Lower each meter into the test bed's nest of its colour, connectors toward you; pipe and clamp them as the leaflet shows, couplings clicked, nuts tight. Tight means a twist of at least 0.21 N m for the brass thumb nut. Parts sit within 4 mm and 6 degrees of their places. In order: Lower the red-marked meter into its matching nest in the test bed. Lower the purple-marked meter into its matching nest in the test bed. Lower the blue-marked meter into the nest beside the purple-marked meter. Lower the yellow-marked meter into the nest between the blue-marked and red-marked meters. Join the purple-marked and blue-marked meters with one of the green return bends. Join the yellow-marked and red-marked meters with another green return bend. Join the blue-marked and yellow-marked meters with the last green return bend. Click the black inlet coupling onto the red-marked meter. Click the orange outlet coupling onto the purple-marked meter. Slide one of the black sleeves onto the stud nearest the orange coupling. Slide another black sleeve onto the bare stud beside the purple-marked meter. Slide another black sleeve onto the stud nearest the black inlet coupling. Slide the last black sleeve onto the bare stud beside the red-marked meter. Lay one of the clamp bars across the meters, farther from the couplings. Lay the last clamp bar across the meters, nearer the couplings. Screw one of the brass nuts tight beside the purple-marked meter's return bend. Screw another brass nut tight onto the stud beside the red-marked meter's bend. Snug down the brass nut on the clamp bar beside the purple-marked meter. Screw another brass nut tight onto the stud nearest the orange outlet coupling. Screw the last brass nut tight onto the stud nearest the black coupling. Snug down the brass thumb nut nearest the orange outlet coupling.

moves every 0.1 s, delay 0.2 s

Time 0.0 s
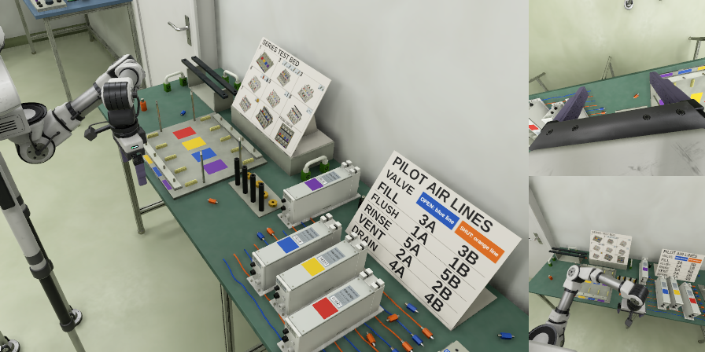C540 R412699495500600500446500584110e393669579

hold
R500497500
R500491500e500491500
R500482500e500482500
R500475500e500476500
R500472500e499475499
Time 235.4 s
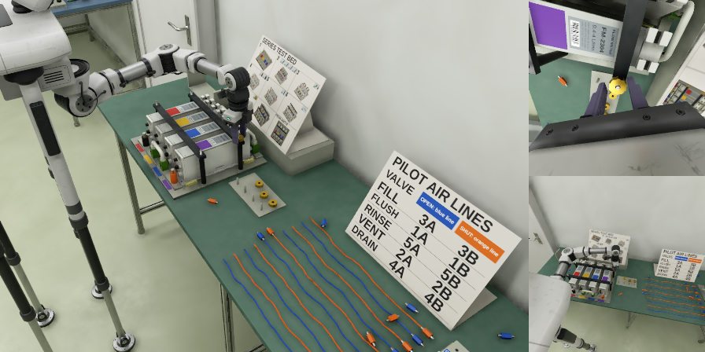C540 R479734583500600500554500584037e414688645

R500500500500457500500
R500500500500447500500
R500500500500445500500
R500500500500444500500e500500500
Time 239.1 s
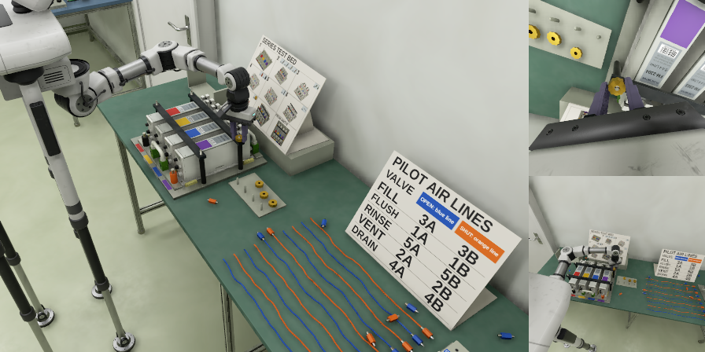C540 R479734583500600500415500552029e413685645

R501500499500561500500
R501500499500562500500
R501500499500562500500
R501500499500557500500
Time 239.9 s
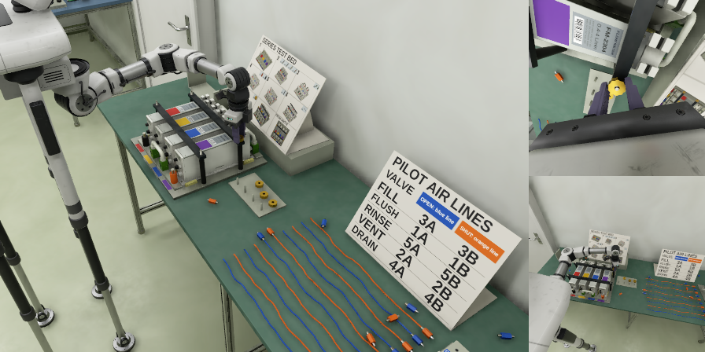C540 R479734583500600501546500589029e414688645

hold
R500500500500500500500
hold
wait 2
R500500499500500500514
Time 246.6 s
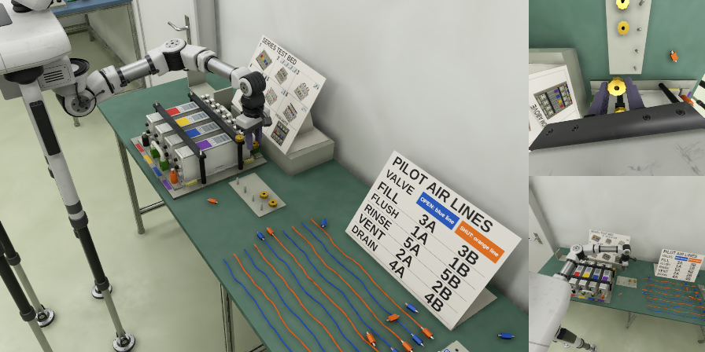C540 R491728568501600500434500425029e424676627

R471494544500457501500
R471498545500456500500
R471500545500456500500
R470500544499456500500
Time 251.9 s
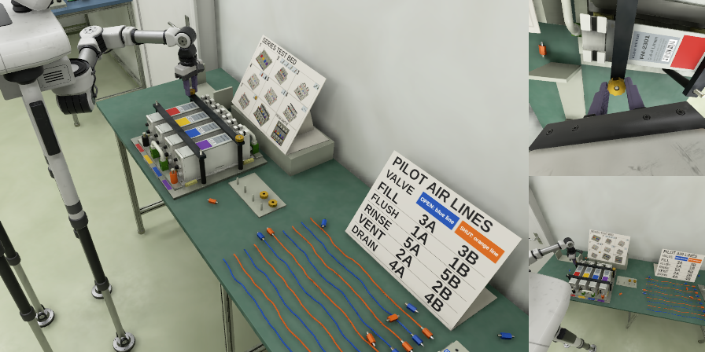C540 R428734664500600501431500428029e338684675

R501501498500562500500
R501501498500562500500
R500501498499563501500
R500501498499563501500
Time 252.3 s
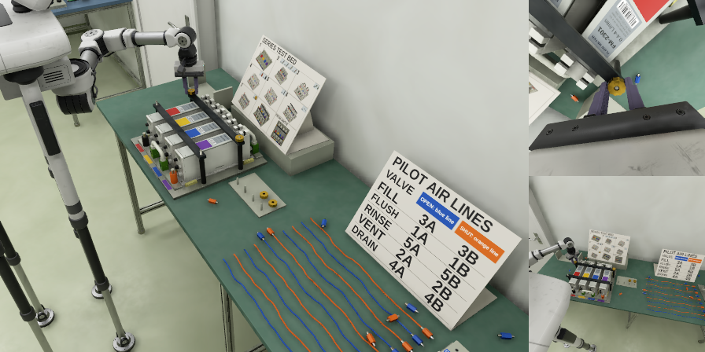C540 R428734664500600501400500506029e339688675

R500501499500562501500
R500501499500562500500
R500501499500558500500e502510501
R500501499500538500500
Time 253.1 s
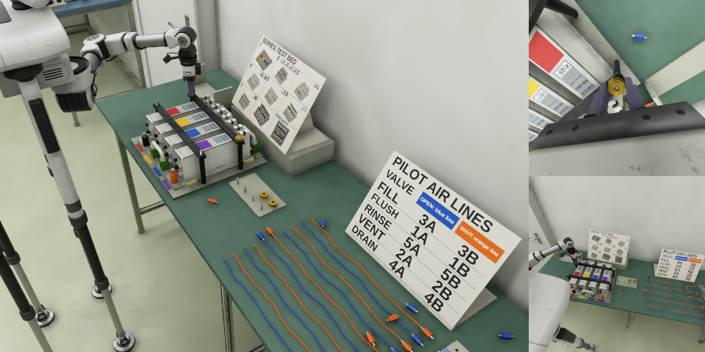C540 R428734663500600500491500600029e339692675

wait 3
R500500500500500500510
R500500500500500500508
hold
hold
R500500500500498500500
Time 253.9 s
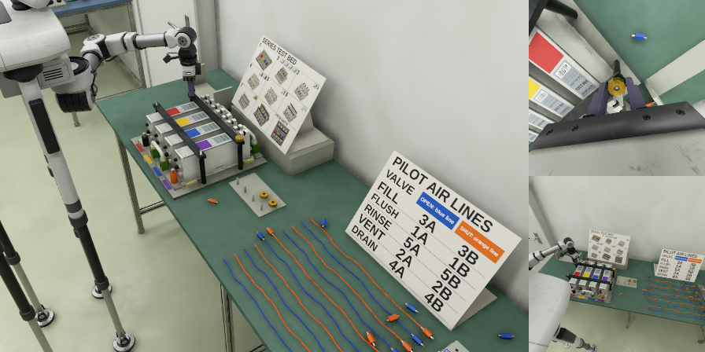C540 R428734663500600500492500600038e339692675

R500501500500480500500e499481499
R499501500500458500500
R499500500500443500500
R500500499500439500500
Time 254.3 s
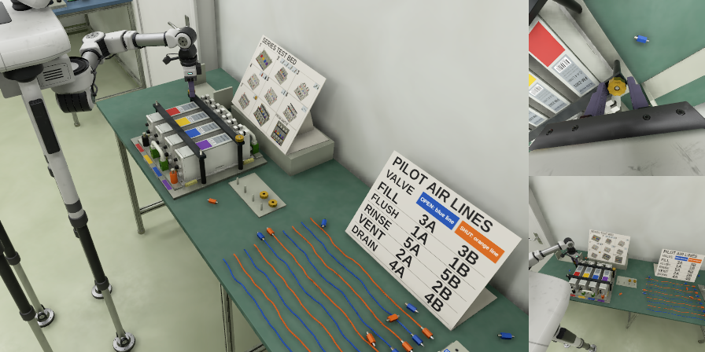C540 R428734663500600500464500593037e339687675

R500500500500439500500
R500500500500439500500
R500500500500439500500
R500500500500439500500
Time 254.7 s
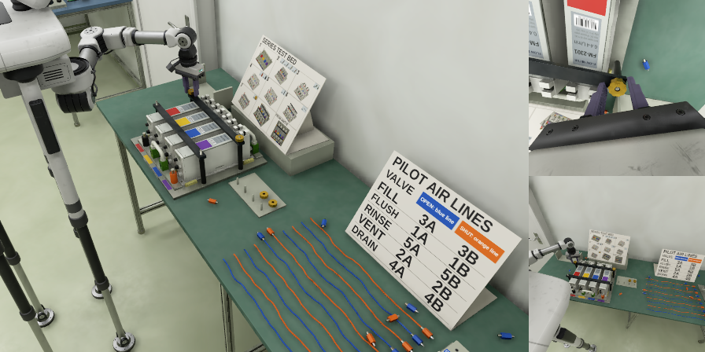C540 R428734663500600500410500544037e338685675

R500500500500439500500
R500500500500438500500
R500500500500439499500
R500500500500439499500
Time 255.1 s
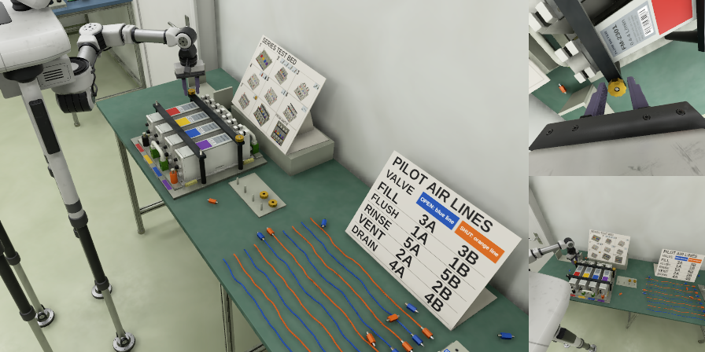C540 R428734663499600500409499459037e338681674

R500500500500439500500
R500500500500439500500
R500500500500439500500e499492499
R500500500500439500500
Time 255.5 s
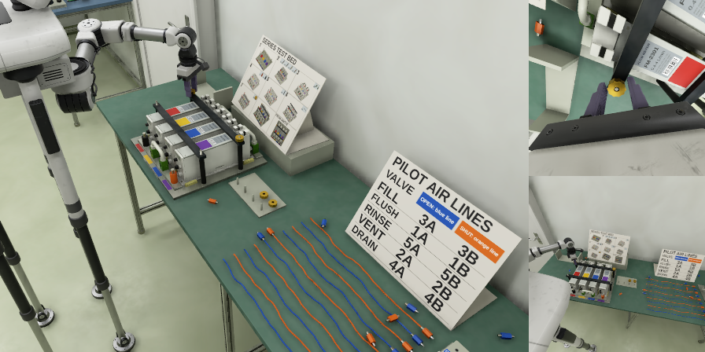C540 R428734663500600500483500402037e338676674

R500500500500439500500e501495499
R500500500500439500500e500497499
R500500500500438500500
R500500500501438500500
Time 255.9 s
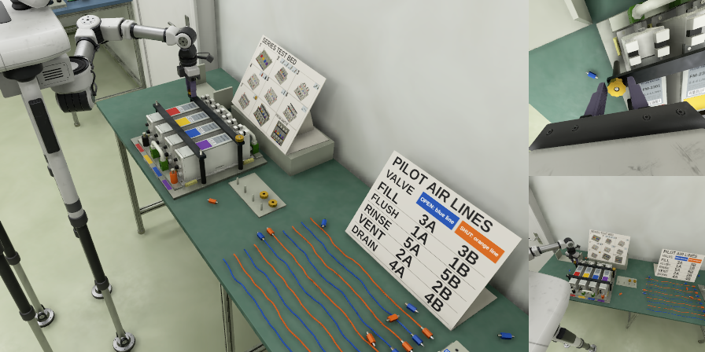C540 R428735663500600500555500417037e338673673

R500500500501439500500
R500500500500439500500
R500500500500439500500e500489497
R500500500500439500500
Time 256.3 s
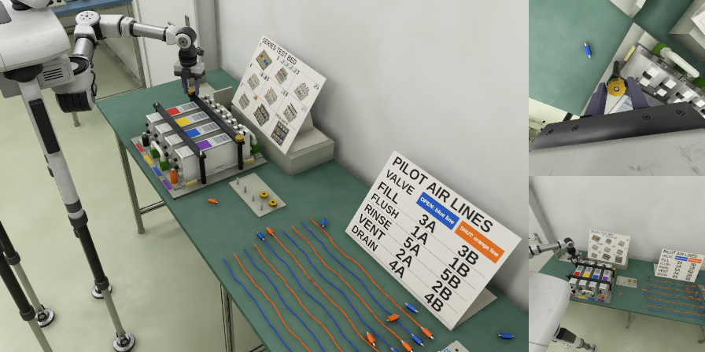C540 R428735663500600500599500489037e338669672

R500500500500439500500
R500499500500440500500
R500500500500458500500
R500500500500482500500
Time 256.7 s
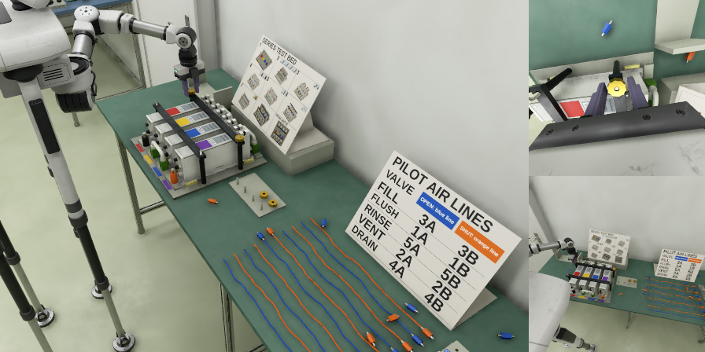C540 R428735663500600500573500569037e338664671

hold
R500500500500500500500
hold
R500500500500500500463
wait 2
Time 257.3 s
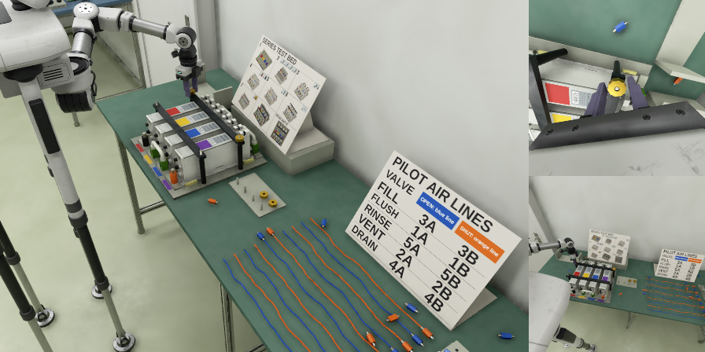C540 R428735663500600500552500585037e339661669

hold
R500500500500502500500
R500500500500520500500
R500500500500543500500
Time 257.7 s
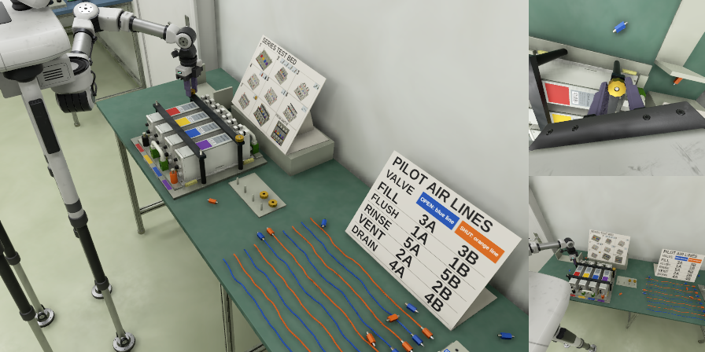C540 R428735663500600500552500585029e339661669

R500500500500557500500
R500500500500560500500
R500500500500561500500e499517505
R500500500500561500500
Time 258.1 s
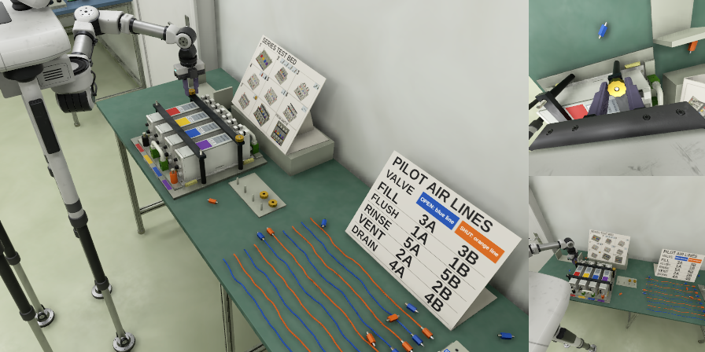C540 R428735663500600500591500541029e338664671

R500500500500561500500
R500500500500561500500
R500500500500561500500
R500499500500562500500
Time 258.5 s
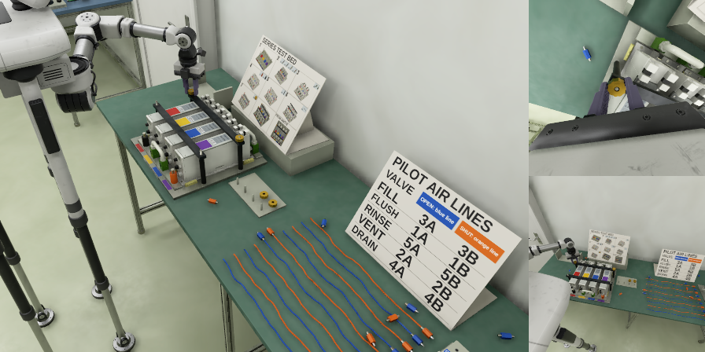C540 R428735663500600500590500457029e338670672

R500499500500562500500e501515503
R500499500500561500500
R500499500500561500500
R500499500500561501500
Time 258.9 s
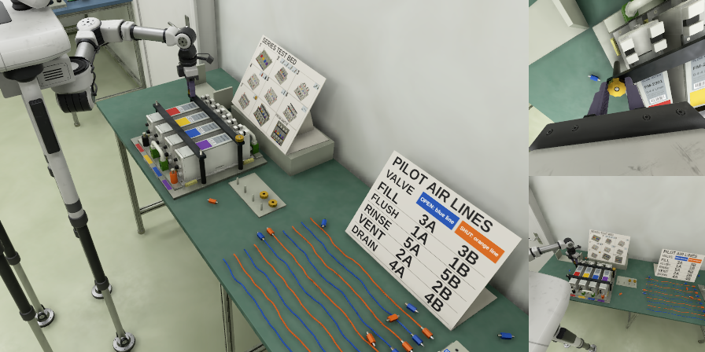C540 R428735663500600500525500403029e338676674

R500499499500561501500
R500499499500561500500
R500499499500562500500
R500499500500562500500
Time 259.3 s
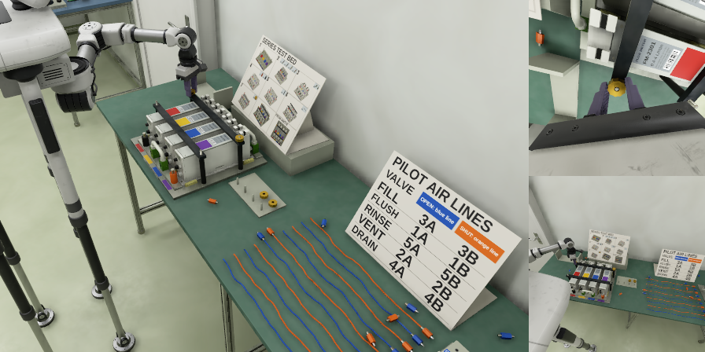C540 R428735663500600500442500418029e338680674

R500499499500561500500
R500499499500561500500
R500499499500561500500e502511501
R500499499500561501500
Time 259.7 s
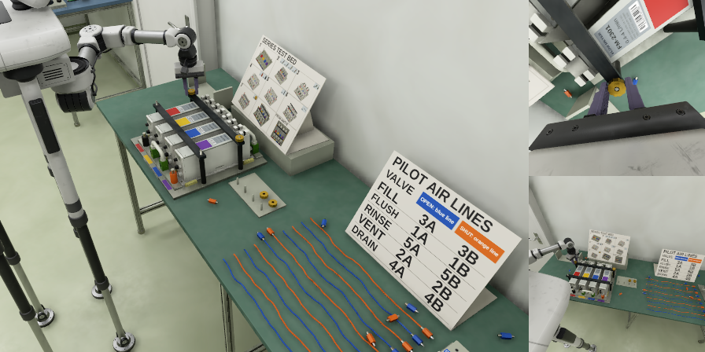C540 R428735663500600500400500502029e338684675

R500499499500562501500
R500499499500562500500
R500499499500561500500
R500499499500559501500
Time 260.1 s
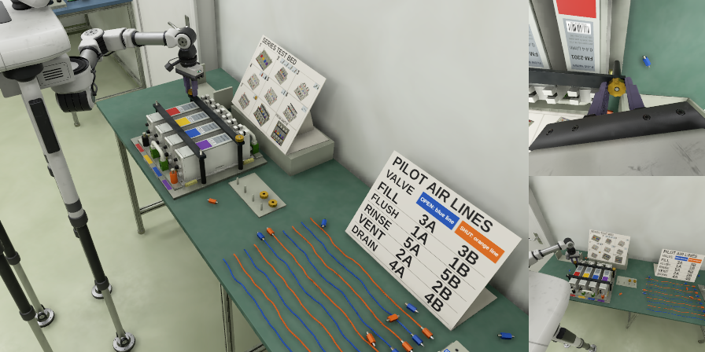C540 R428735663500600500430500571029e338687675

R500499499500542501500
R500499499500519500500
hold
hold
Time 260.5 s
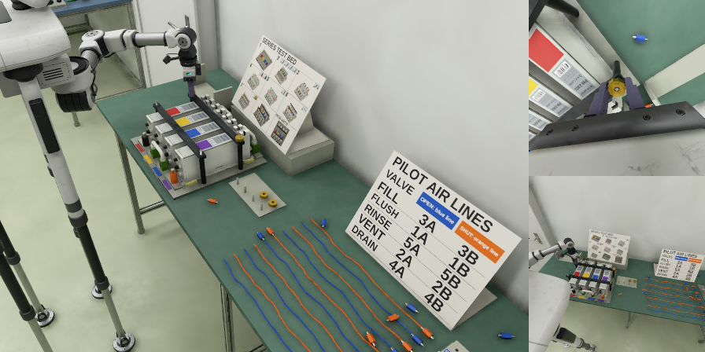C540 R428735663500600500491500600029e339688675

R500499499500500500510
R500499499500500500508
hold
R500499500
R500500501500498500500
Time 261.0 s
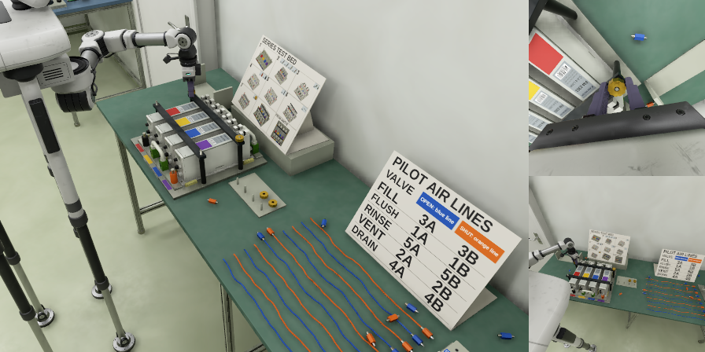C540 R428735663500600500493500600037e339688675

R500500501500480500500
R500500500500457500500
R500500500500443500500
R500500500500439500500e498498500
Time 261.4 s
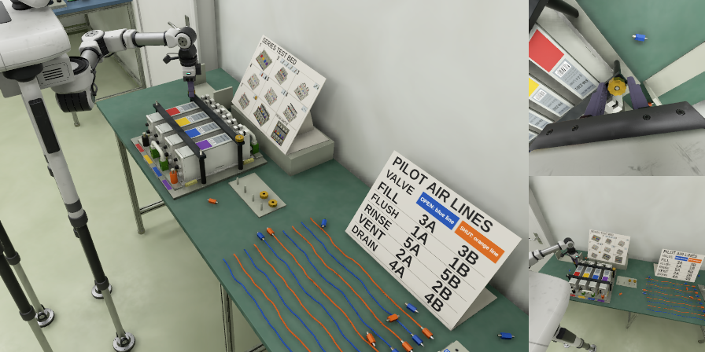C540 R428734663500600500483500598037e339688675

R500500500500438500500
R500500500500439500500
R500500500500439500500
R500500500500439500500
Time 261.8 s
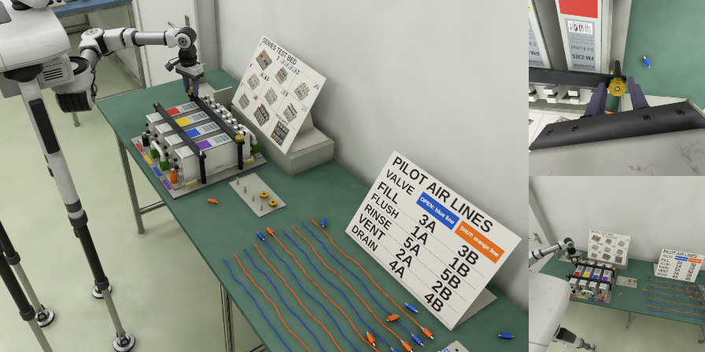C540 R428734663500600500415500553037e339686675

R500500500500439500500
R500500500500439500500
R500500500500438499500
R500500500500438499500
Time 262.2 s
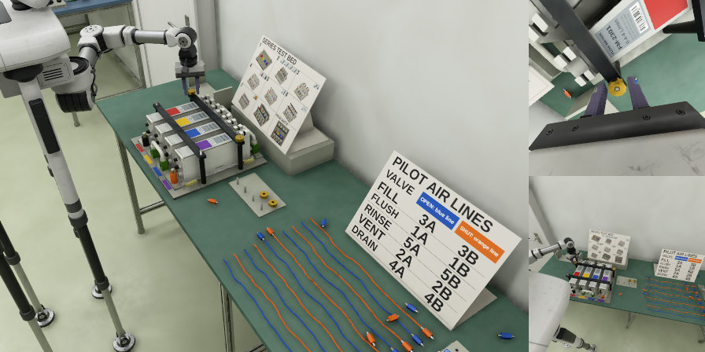C540 R428734663499600500405499470037e339683675

R500500500500439500500e499493499
R500500500500439500500
R500500500500439500500
R500500500500439500500
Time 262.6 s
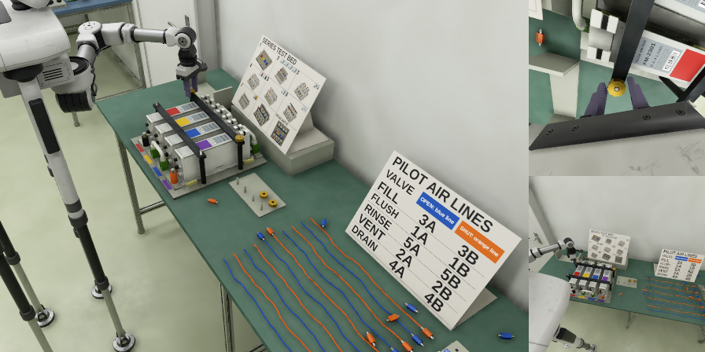C540 R428735663500600500472500404037e338679674

R500500500500439500500
R500500500500439500500
R500500500500439500500e500491498
R500499500500439500500
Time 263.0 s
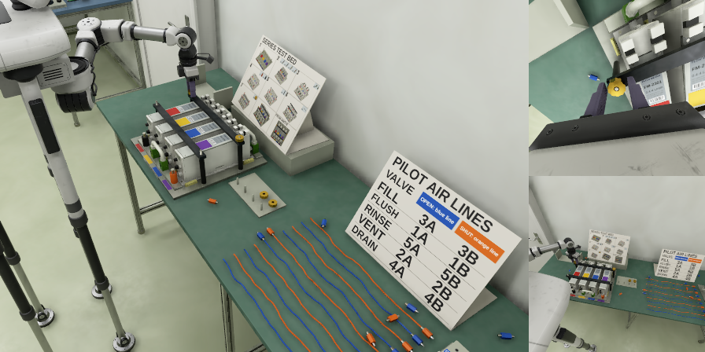C540 R428735663500600500546500411037e338675673

R500500500500439500500
R499500500500439500500
R500500500500439500500
R500500500500439500500
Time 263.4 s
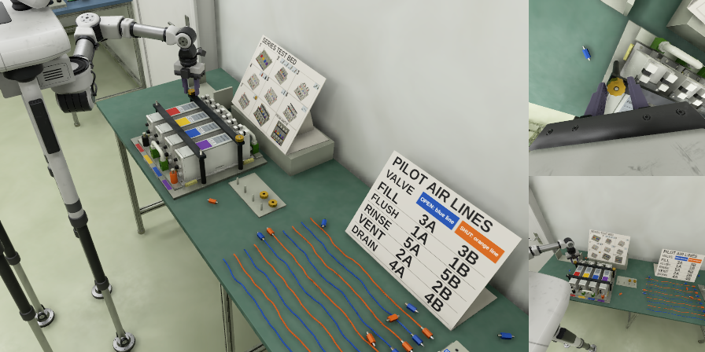C540 R428735663500600500598500478037e338670672

R500500500500439500500e502486496
R500499500500440500500
R500500500500458500500
R500500500500481500500
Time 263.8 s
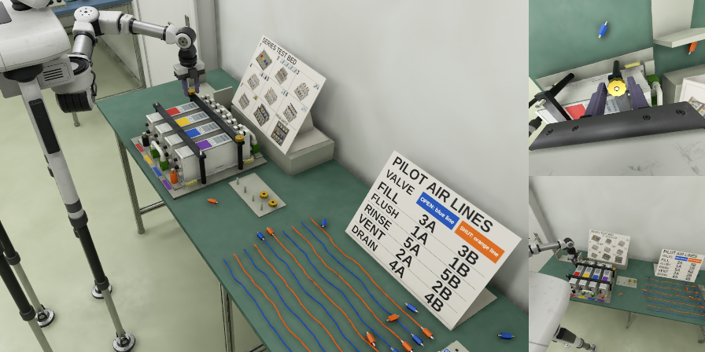C540 R428735663500600500580500560037e338664671

hold
hold
R500500500500501500463
hold
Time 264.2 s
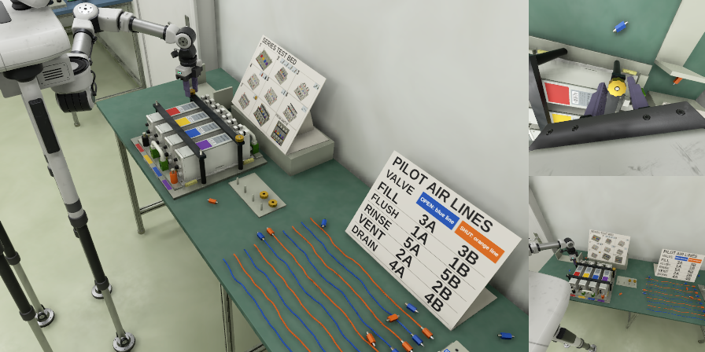C540 R428735663500600500552500586037e338661670

hold
hold
hold
hold
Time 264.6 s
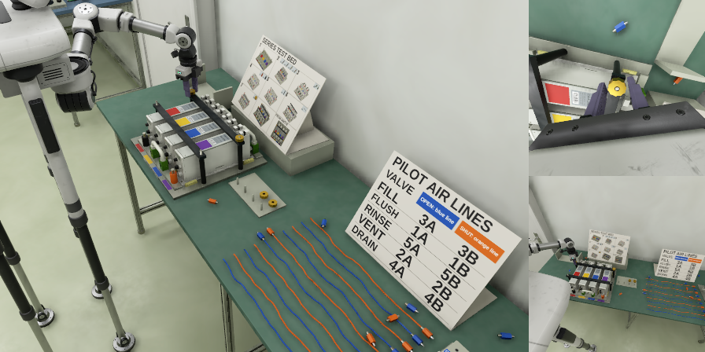C540 R428735663500600500552500585031e338661670

R500500500500501500500
R500500500500519500500
R500500500500543500500
R500500500500557500500
R500500500500560500500e499517505
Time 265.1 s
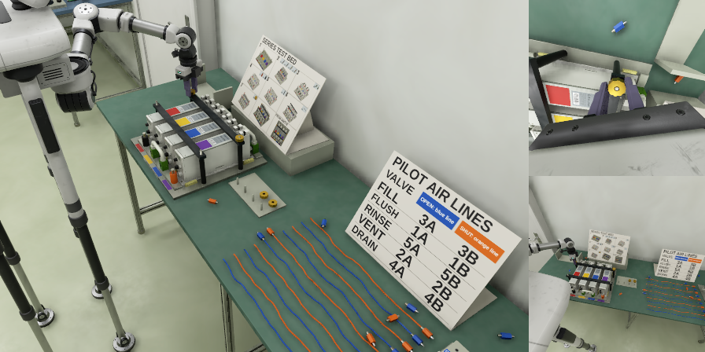C540 R428735663500600500560500580029e338662670

R500500500500561500500
R500500500500562500500
R500500500500561500500
R500499500500561500500
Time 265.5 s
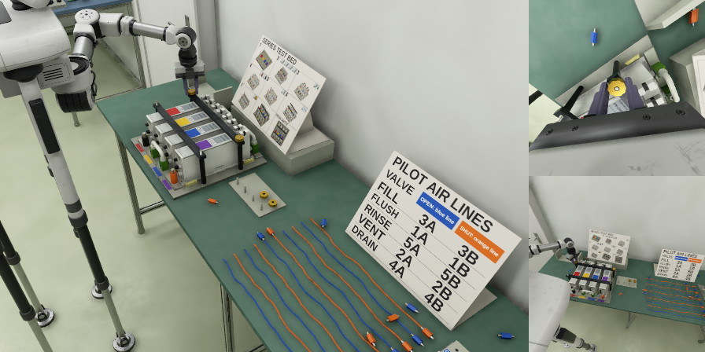C540 R428735663500600500600500509029e338668672

R500499500500561500500
R500499500500562500500e501515503
R500499500500561500500
R500499500500561500500
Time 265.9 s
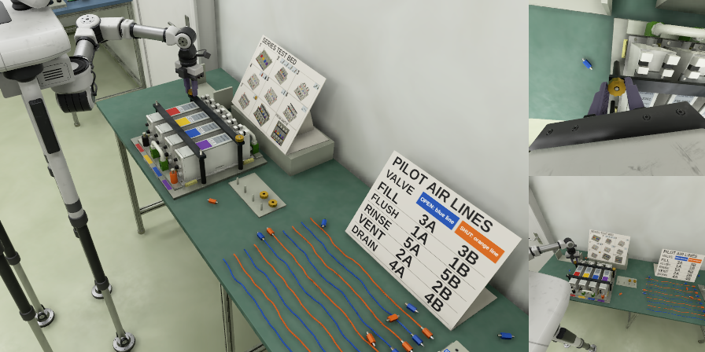C540 R428735663500600500571500430029e338673673

R500499500500561500500
R500499500500562500500
R500499499500562500500
R500499499500561500500
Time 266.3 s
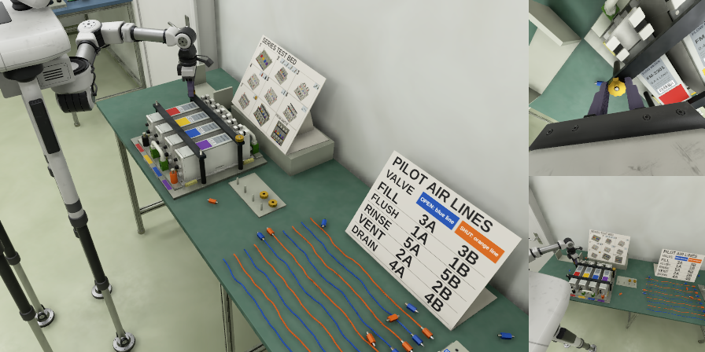C540 R428735663500600500493500400029e338678674

R500499499500561500500
R500499500500561500500
R500499499500561500500
R500499499500561500500
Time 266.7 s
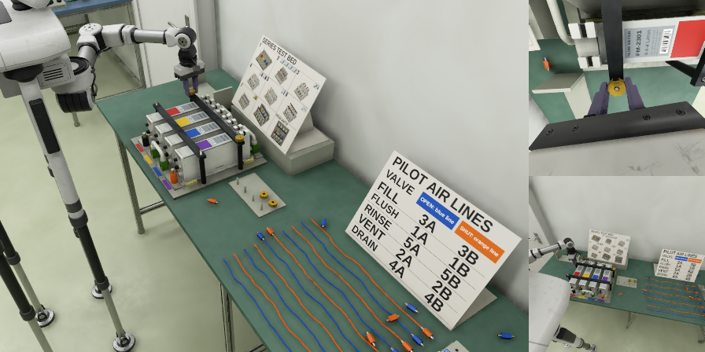C540 R428735663500600500419500441029e338682675

R500499499500562500500e502510501
R500499499500562500500
R500499499500561500500
R500499499500561500500
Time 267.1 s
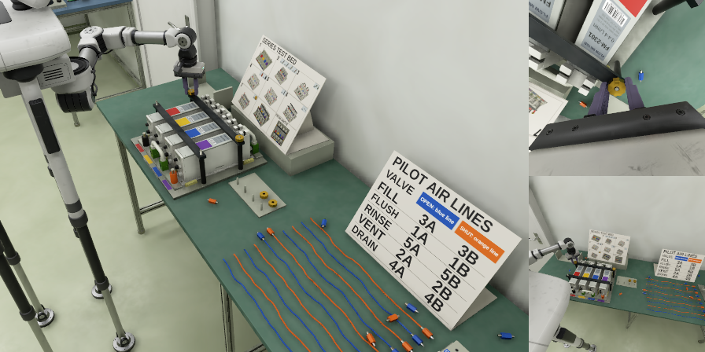C540 R428735663500600500403500524029e338685675

R500499499500561500500
R500499499500560500500
R500499499500542500500
R500499499500519500500
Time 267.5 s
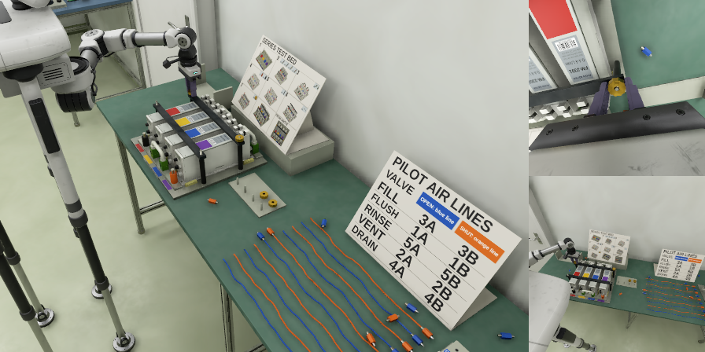C540 R428735663500600500456500590029e338688675

hold
hold
R500499499500500500510
R500499499500500500508
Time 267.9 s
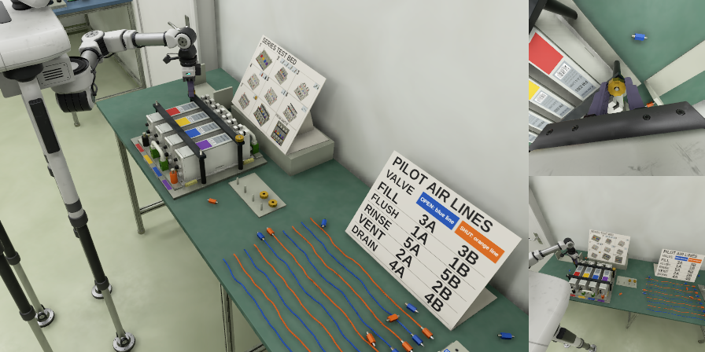C540 R428735663500600500492500600029e339689675

hold
R500499500
R500500501500497500500
R500500500500480500500
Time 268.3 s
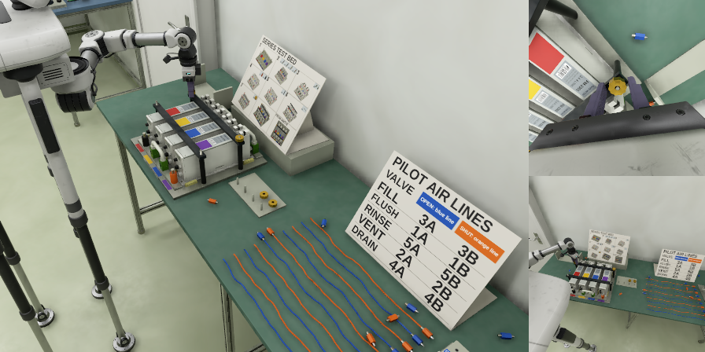C540 R428734663500600500493500600037e339688675

R500500500500457500500
R499500500500443500500e499499500
R499500500500439500500
R500500500500439500500
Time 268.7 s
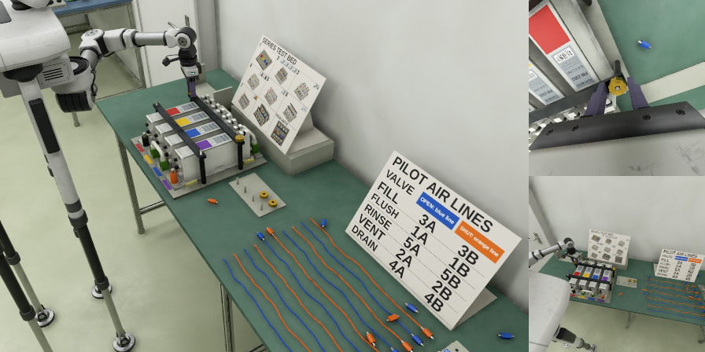C540 R428734663500600500455500589037e339687675

R500500500500439500500
R501500500500439500500
R500500500500438500500
R500500500500438500500
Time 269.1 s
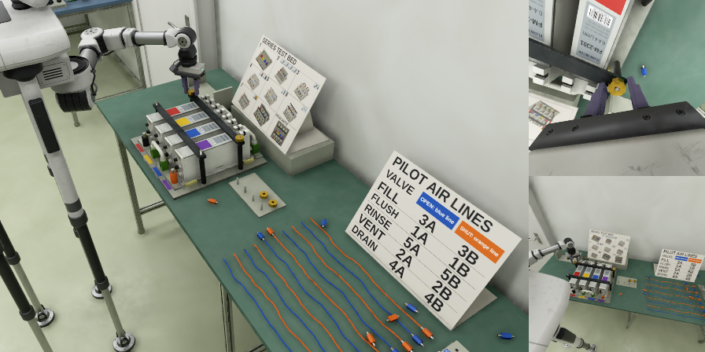C540 R428734663500600500401500513037e338685675

R500500500500439500500
R500500500500439500500
R500500500500439499500
R500500501500439499500
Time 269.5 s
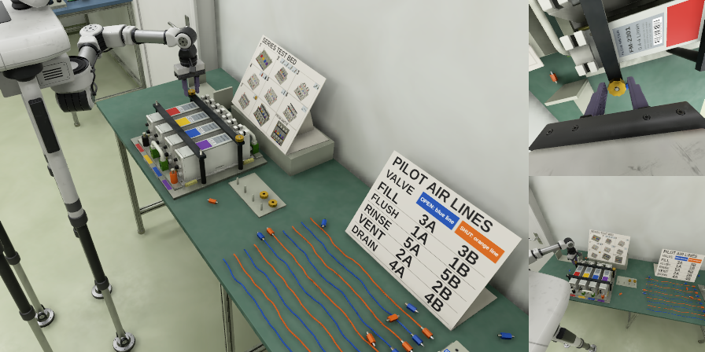C540 R428735663499600500420500441037e338682675

R500500500500439500500
R500500500500439500500
R500500500500439500500
R500500500500439500500
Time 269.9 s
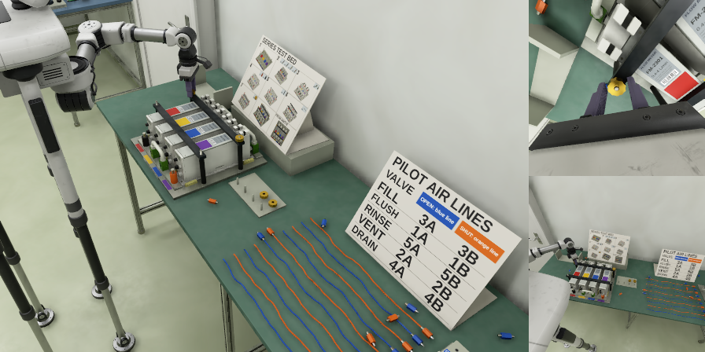C540 R428735663500600500494500400037e338679674

R500500500500439500500e500492498
R500499500500439500500
R500499500500439500500
R500499500501438500500
